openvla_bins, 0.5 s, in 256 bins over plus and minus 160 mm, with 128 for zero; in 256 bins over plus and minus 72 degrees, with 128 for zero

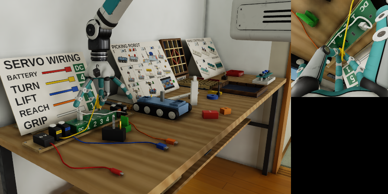R -165 17 952, -2 98 21, -65 -17 74, 6, tips 0 -11 144, 110 -36 131, 8 14 147, -5 3 142, -109 -35 132. Base. Camera 342, 0 -97 -26

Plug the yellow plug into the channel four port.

129 132 128 129 129 134 1 128 128 128 128 128 128 128 128 128 128 128 128 128 128 128 128 128 128
